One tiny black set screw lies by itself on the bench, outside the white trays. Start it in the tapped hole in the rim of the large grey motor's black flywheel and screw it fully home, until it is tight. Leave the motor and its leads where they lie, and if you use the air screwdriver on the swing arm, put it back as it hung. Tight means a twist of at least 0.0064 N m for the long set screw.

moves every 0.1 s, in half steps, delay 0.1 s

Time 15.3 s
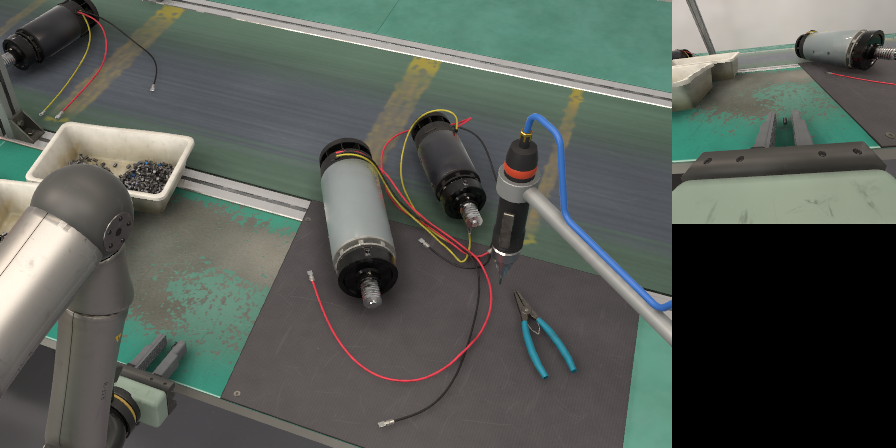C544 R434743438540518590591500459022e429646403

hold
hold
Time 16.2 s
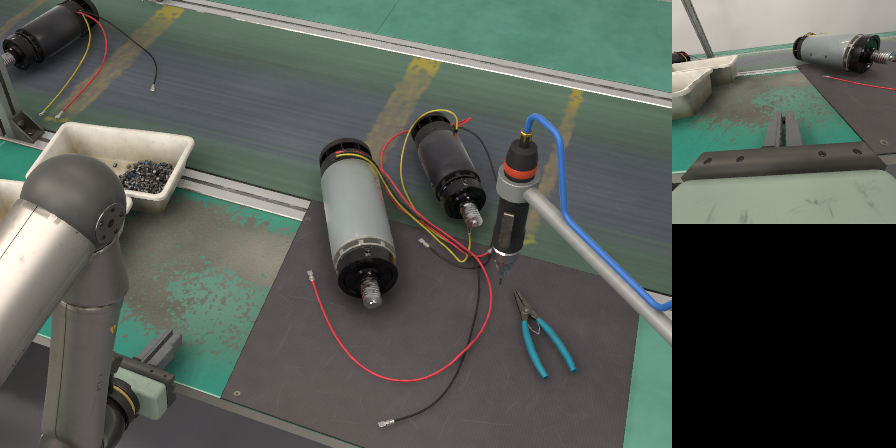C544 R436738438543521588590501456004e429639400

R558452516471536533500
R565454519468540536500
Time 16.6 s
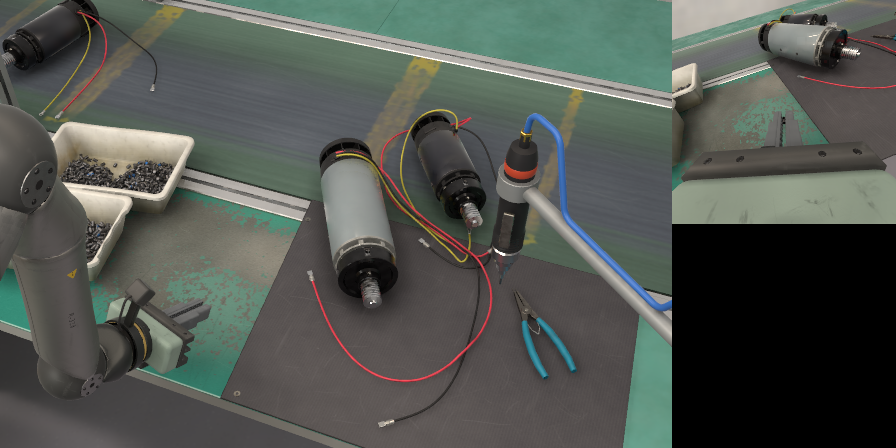C544 R448728442555548568574510434004e420612383

R546468513476530530500
R541474511479526527500e442476498
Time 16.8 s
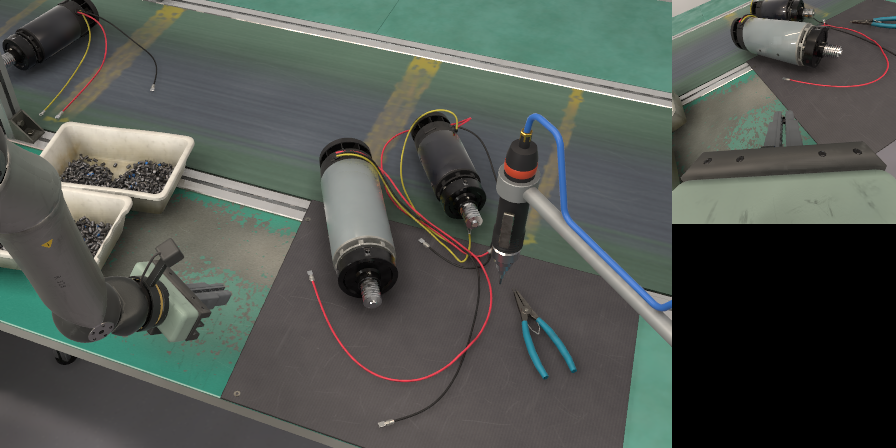C544 R455723444558561554562511422004e414604378

R532480510483522520500e443488513
R522484509487516515500e459498516
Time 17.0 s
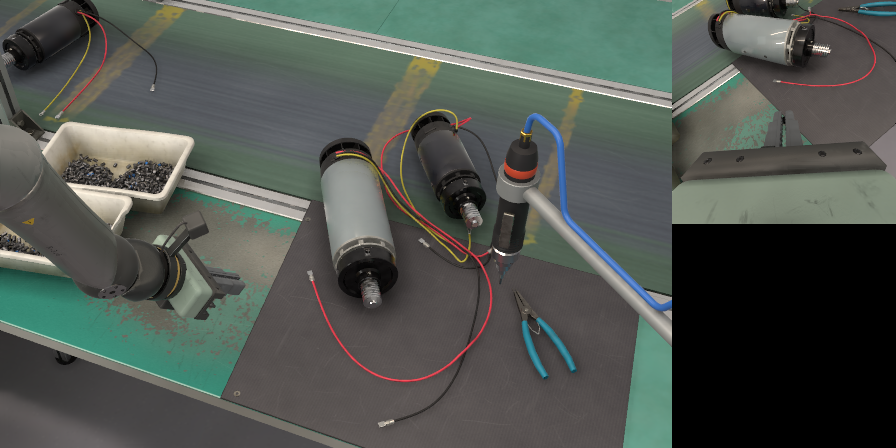C544 R460720445556571543552510415004e408601377

R520486504490514512500e472500514
R521486507493512510500
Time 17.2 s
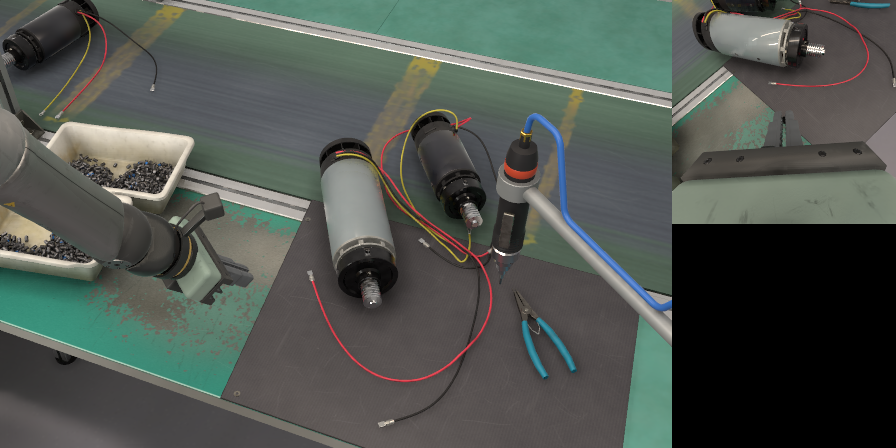C544 R463718446554576536546509412004e403601378

R520488509493512510500
R522488505490514512500
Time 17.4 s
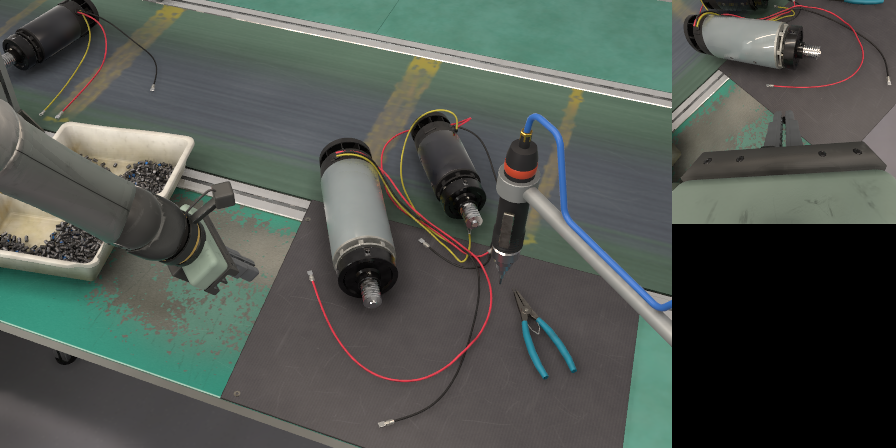C544 R465716447552579531542508410004e402601379

R531484508488520517500
R551480512485532527500
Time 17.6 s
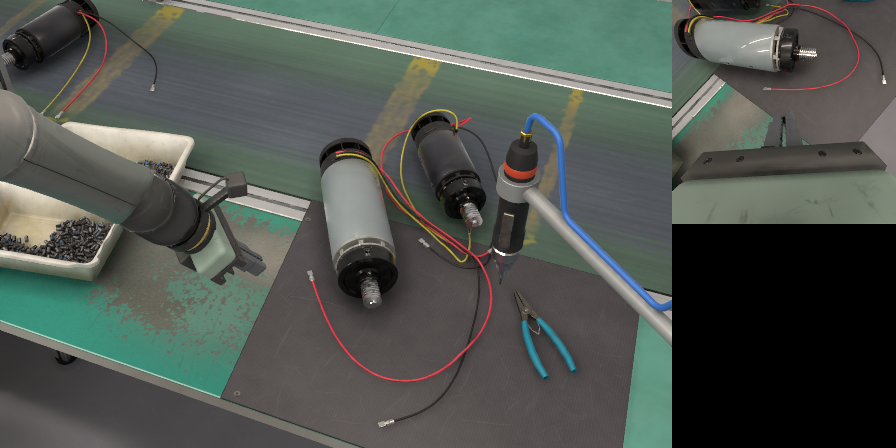C544 R467715448550582526537506407004e406601378

R560482515488540538500
R562492516497544541500
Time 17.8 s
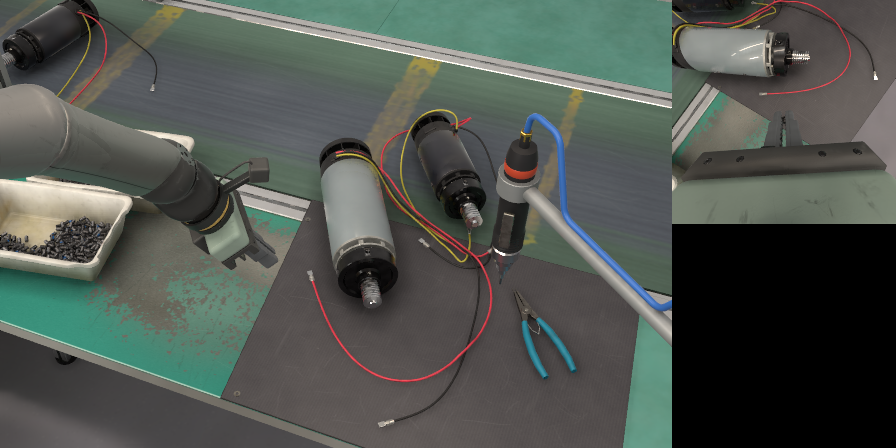C544 R473713449545588515524504403004e416604377

R564500516505548537500e595566499
R567504515507552536500e601578493
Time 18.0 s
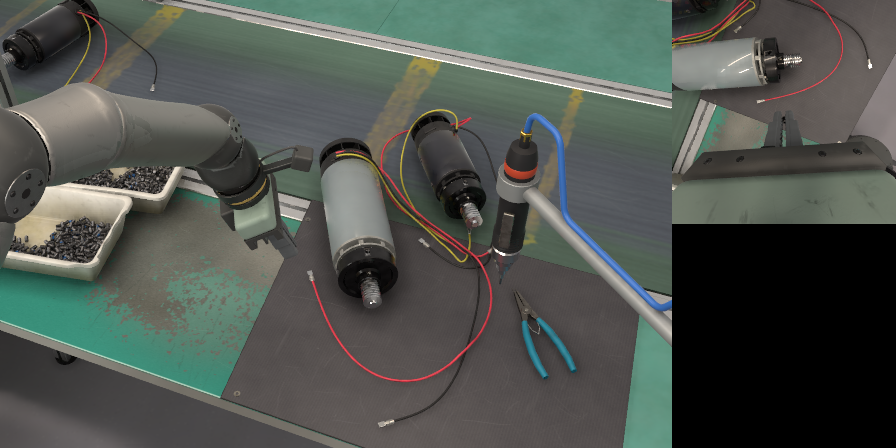C544 R480711451532595507507505400004e426610377

R569506514507552536500e600590490
R567506515510550535500e590598493
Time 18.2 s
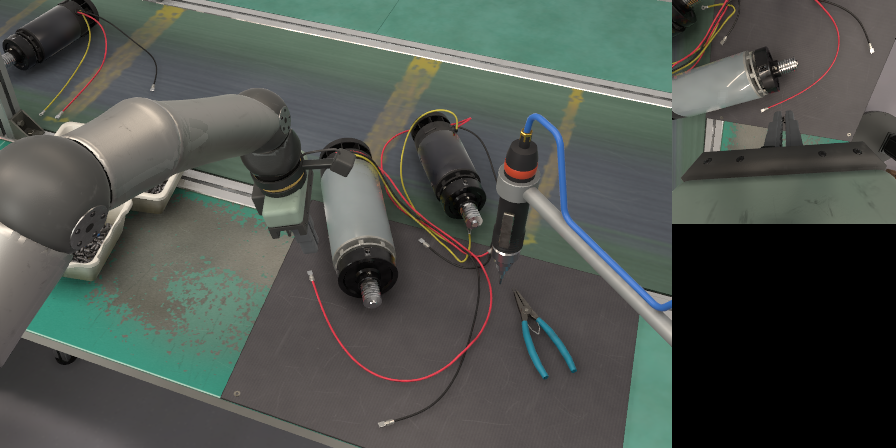C544 R487712453519598504486506401004e437619376

R565506514510550533500e577604497
R563506514509548532500e560614511
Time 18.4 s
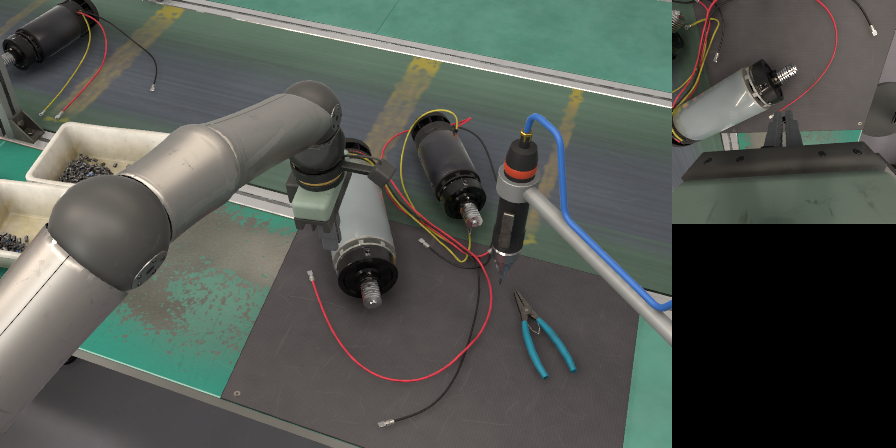C544 R494712454506600504466506406004e447630376

R553506511506542527500e537606522
R536506507505530518500e518580523
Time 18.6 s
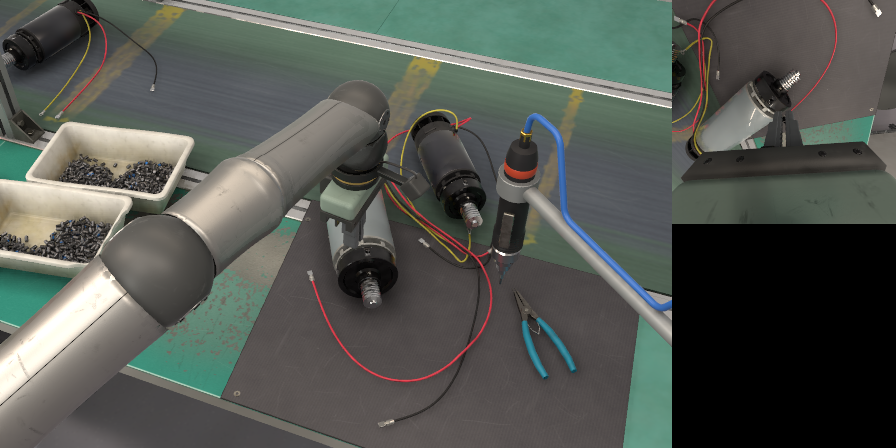C544 R501713456494600508448504414004e454642377

R519504506503516509500e505550518
R507502504e501522511
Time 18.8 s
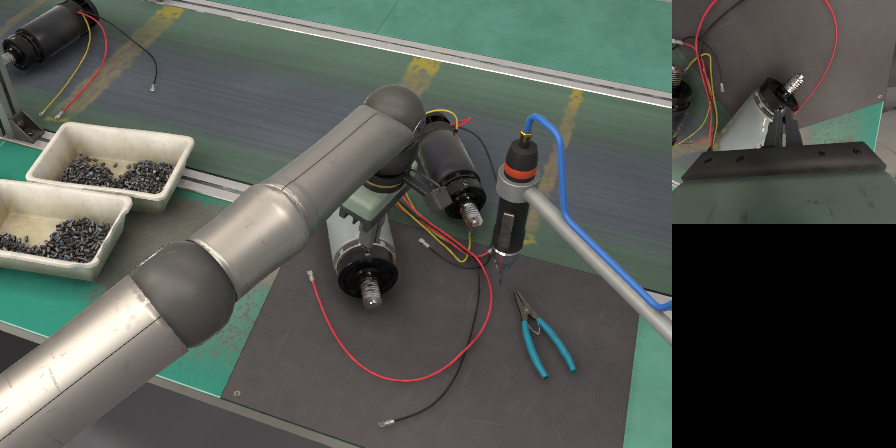C544 R505713456487599511438501422004e457652379

R501500503500502500500
hold
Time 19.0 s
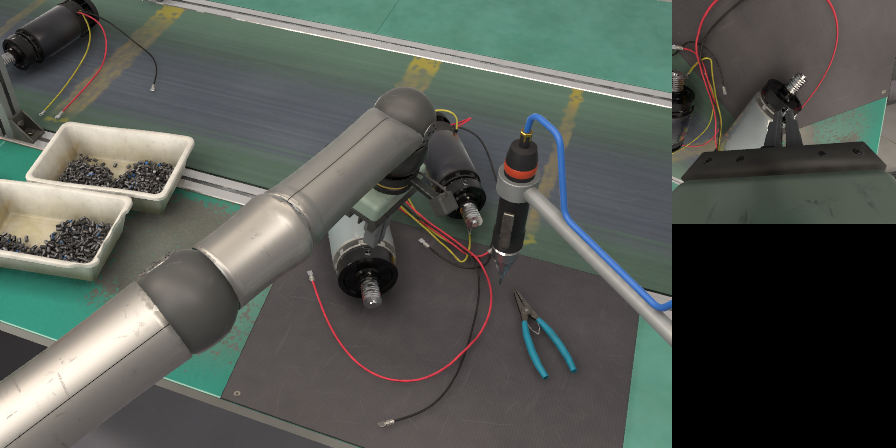C544 R506714457486598512436500423004e457655380

hold
hold
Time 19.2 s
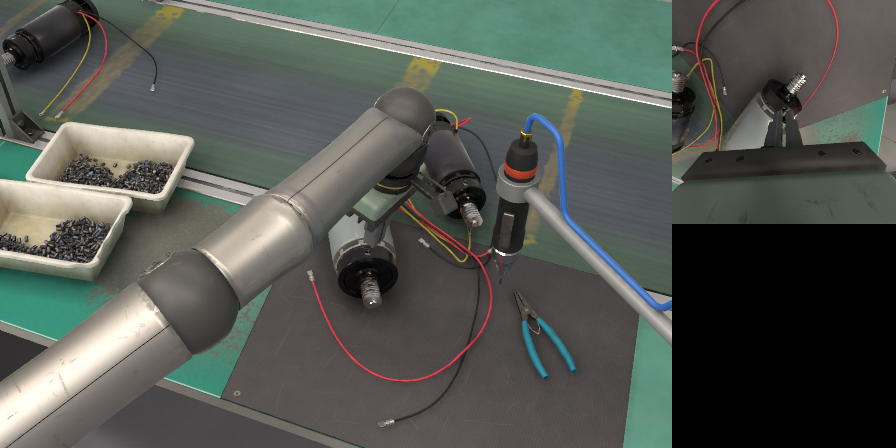C544 R506714457486598512435500424004e457655380

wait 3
R497506503
R497512503
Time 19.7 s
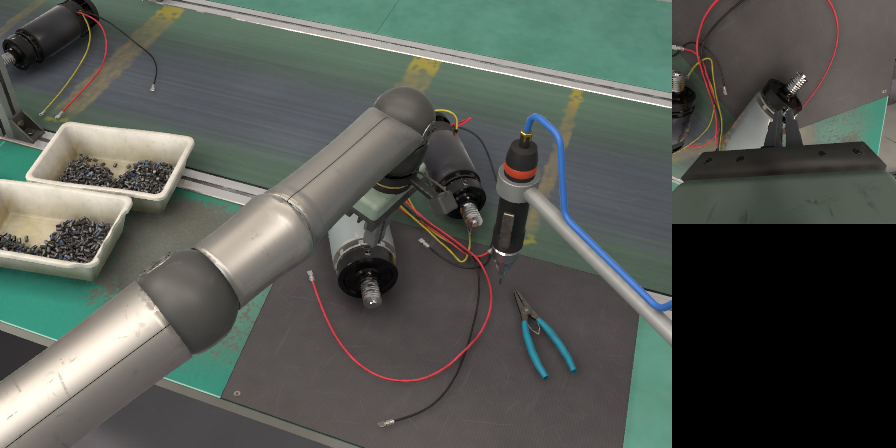C544 R506714457486598512435500424004e457655380

R496522505e505514497
R496526505e507516498
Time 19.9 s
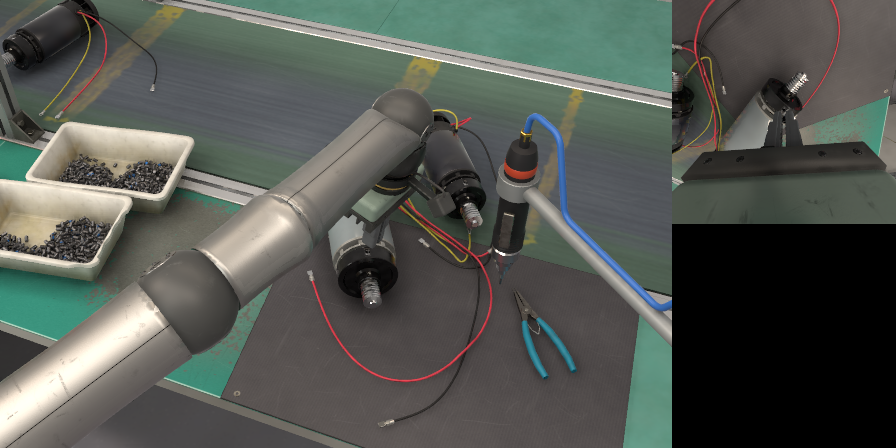C544 R506715457486598512435500424004e457655380

R496526505
R497518501
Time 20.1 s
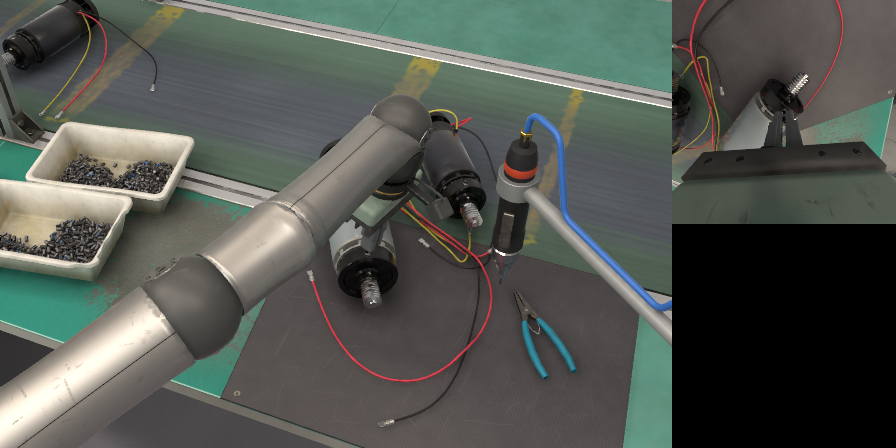C544 R505718458486598512435500424004e457657380

R500512500
R503508499
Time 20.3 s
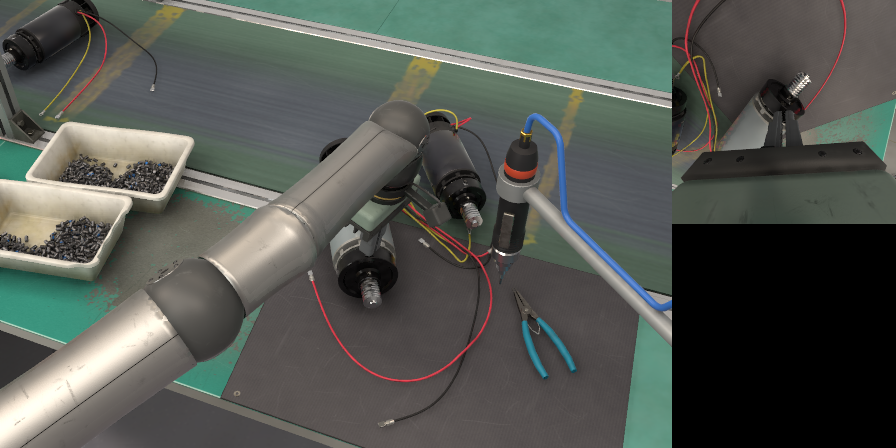C544 R505720458486598512435500424004e458657380

hold
R501506498498502499500
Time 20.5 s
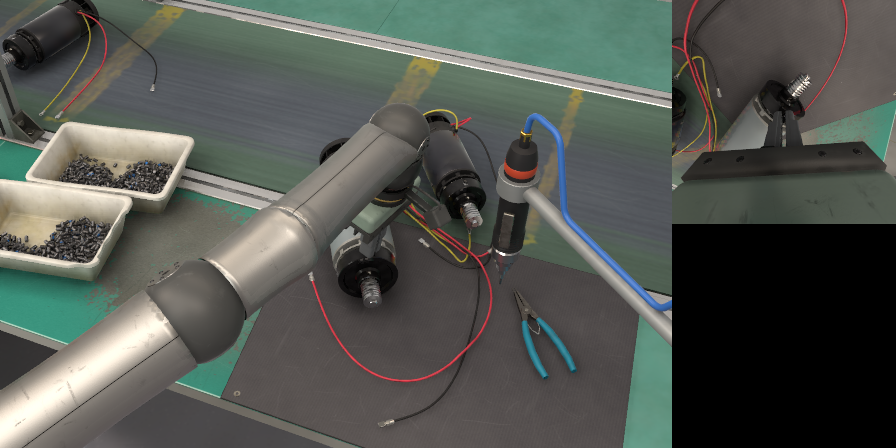C544 R505720458486598512435500424004e458658380

R501506498498510499500
R501506498498524499500
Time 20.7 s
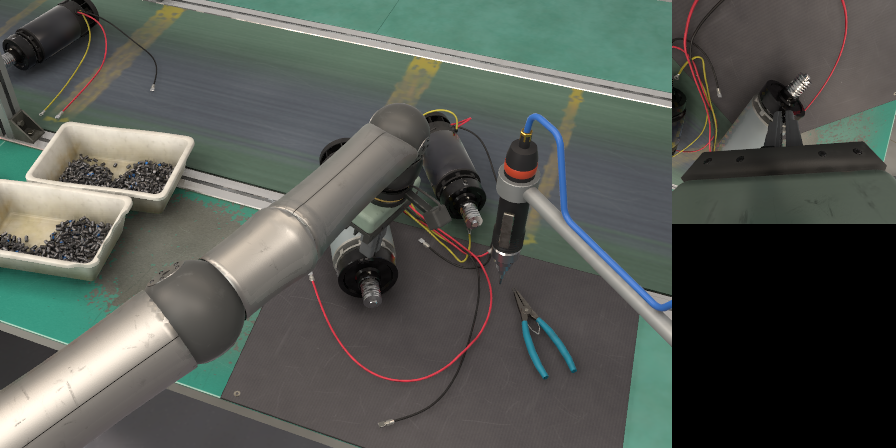C544 R505720458486598512435500424004e458658380

R499506497500542500500
R497506497500560500500
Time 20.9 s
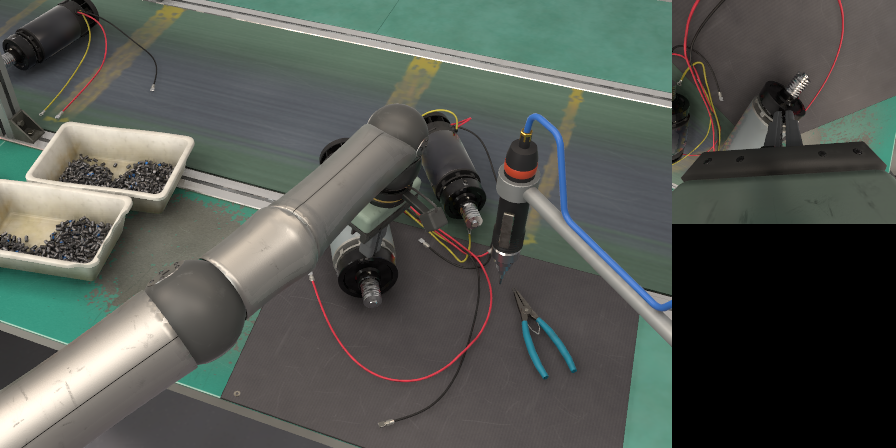C544 R505720458487598513429500430004e458656378

R497506497498570499500
R497506497498574499500
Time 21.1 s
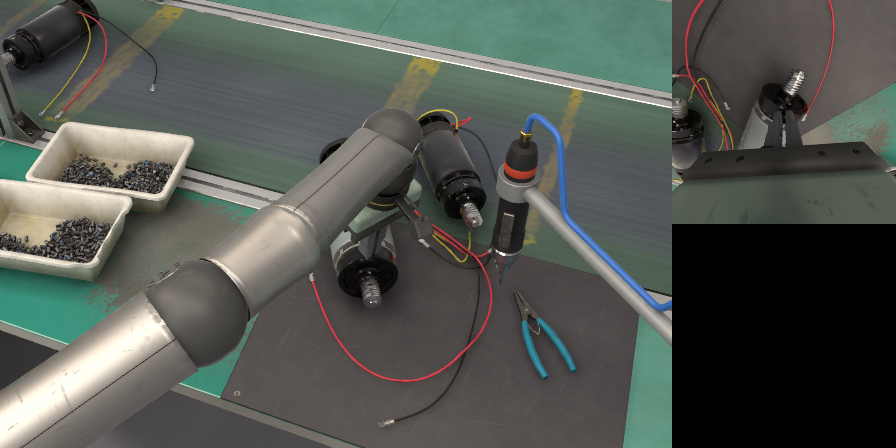C544 R505721458491598516415501448004e460652375

R495506496500576500500
R494506498499578502500
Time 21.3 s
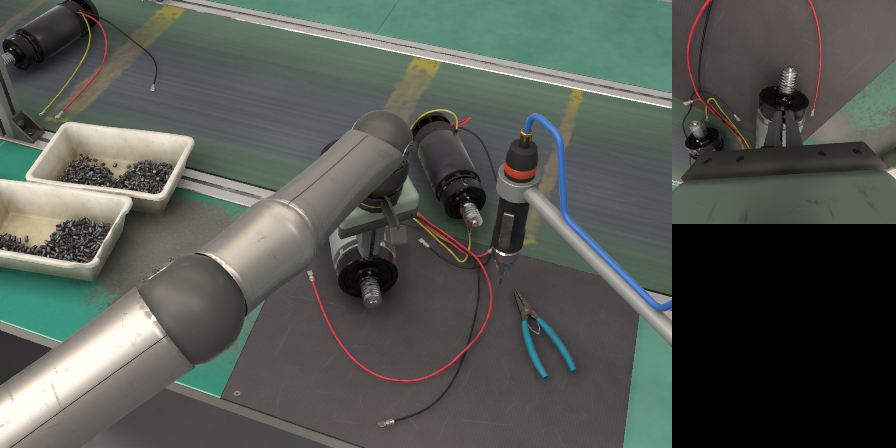C544 R505721458496598518404501473004e459647372

R494506498497574501500
R496506499497566501500e489482503
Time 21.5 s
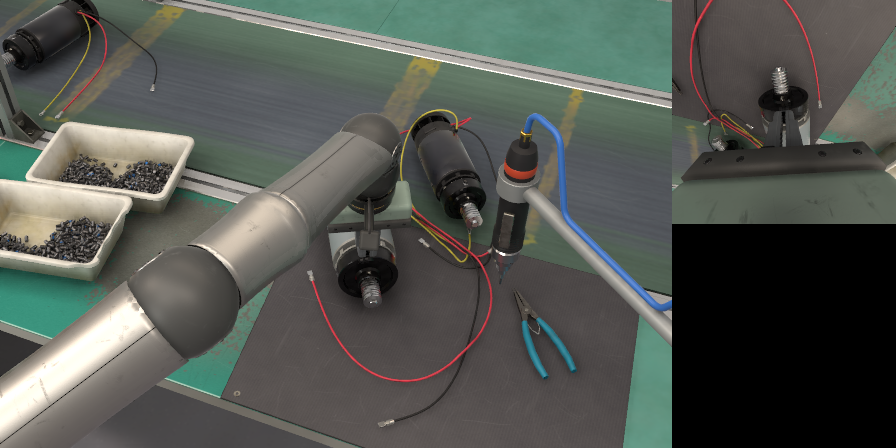C544 R504721458501598519400501503004e458643371

R496506499499550502500
R498506499499532502500
